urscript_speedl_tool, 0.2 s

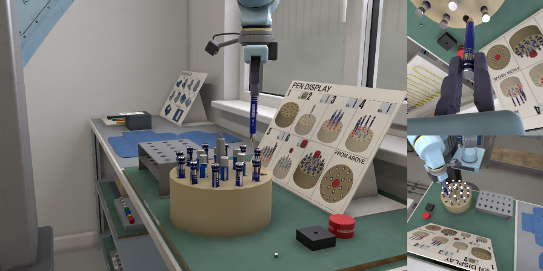R 105 66 802, 0 100 0, 12 0 99, 14. Camera 350, 0 20 98, 100 0 0

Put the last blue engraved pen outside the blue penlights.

speedl(in_tool([-0.072, -0.063, 0.123, 0.00, 0.01, 0.10]), a=5)
rq_move(223)
